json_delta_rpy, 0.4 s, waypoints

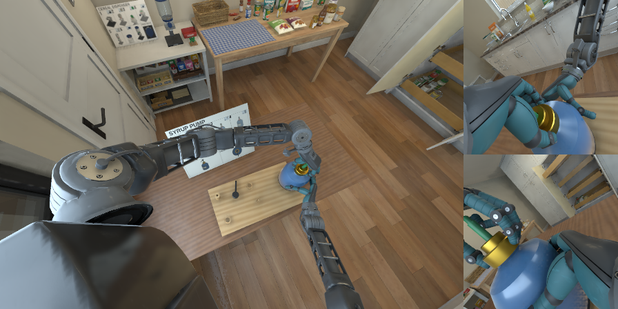R 607 54 918, 7 97 -24, 100 -8 0, 96, tips 15 -35 107, 21 113 120, 4 112 122, -13 109 120. L 603 68 1002, -1 0 -100, -35 94 0, 49, tips 20 -13 124, 23 -77 125, 6 -78 125, -10 -43 56. Base. Camera 196 50 1668, 25 36 -90, 82 -58 0

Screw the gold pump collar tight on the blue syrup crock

{"right": {"position": {"x": -2.1, "y": 2.9, "z": 1.0}, "rotation": {"roll": 0.2, "pitch": 0.1, "yaw": 0.7}, "thumb": {"thumb_x": 0.1, "thumb_y": 1.4, "thumb_z": 0.8}, "index": {"index_x": -0.5, "index_y": -2.1, "index_z": 1.0}, "middle": {"middle_x": 0.0, "middle_y": -4.0, "middle_z": 1.0}, "ring": {"ring_x": 0.1, "ring_y": -2.6, "ring_z": 0.9}}, "left": {"position": {"x": -0.1, "y": -1.3, "z": -0.1}, "rotation": {"roll": 0.0, "pitch": 0.1, "yaw": -0.9}, "grip": 0.68, "thumb": {"thumb_x": -1.5, "thumb_y": 11.6, "thumb_z": -0.5}, "index": {"index_x": 0.1, "index_y": -11.6, "index_z": -0.2}, "middle": {"middle_x": 0.1, "middle_y": -11.8, "middle_z": 0.0}, "ring": {"ring_x": 0.0, "ring_y": 1.0, "ring_z": 2.0}}, "base": {"forward": -0.1, "left": 0.0, "turn_left": 0.0}}
